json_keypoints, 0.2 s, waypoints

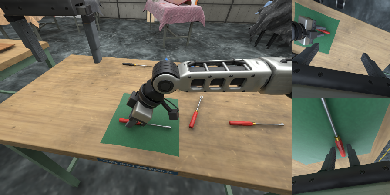R 379 68 868, 6 46 -88, -99 12 0, 28. L 363 177 1102, 0 0 -100, 0 100 0, 110. Base. Camera 123 4 1212, 73 3 -68, 5 -100 0
{"right": {"points": [372.0, 12.1, 973.7, 402.9, 64.9, 867.7, 355.0, 70.6, 867.6]}, "left": {"points": [362.4, 176.8, 1222.0, 362.5, 241.8, 1102.0, 362.6, 111.8, 1102.0]}, "base": [0.0, 0.0, 0.000]}

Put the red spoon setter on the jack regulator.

{"right": {"points": [372.1, 7.6, 992.2, 403.1, 60.4, 886.2, 355.2, 66.2, 886.1]}, "left": {"points": [362.7, 176.5, 1222.3, 362.7, 241.5, 1102.3, 362.8, 111.5, 1102.3]}, "base": [-0.1, 0.1, 0.000]}
